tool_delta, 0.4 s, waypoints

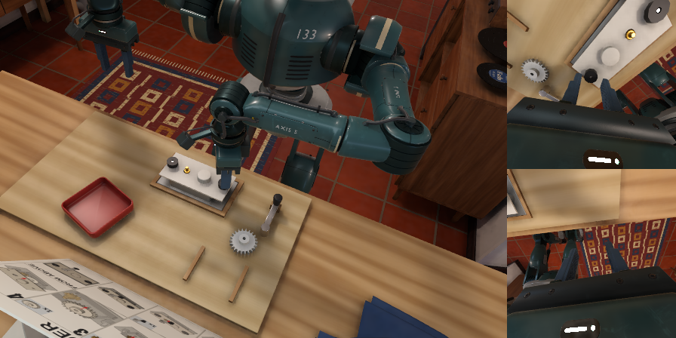R -261 566 746, 0 100 0, -96 0 29, 50. L 8 653 515, 0 100 0, -10 0 99, 36. Base. Camera 737, 8 77 63, 99 -11 0

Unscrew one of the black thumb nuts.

R500500500 L501499524500500484500 B500500500
